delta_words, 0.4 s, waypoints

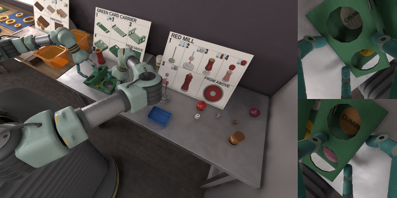R -193 643 601, -38 91 18, 82 42 -40, 70, tips 0 -46 147, 35 22 146, -35 22 146. L -356 641 681, 37 91 -19, 82 -41 -40, 80, tips 0 53 147, 38 -26 146, -38 -26 146. Base. Camera 682, 0 81 59, 100 0 0

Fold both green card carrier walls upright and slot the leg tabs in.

R right 0 tipaway 0 open 12t500496500i507503501m493503501 L down 2 near 1 tipaway 0 close 2t500497500i501503500m498504500 B500500500
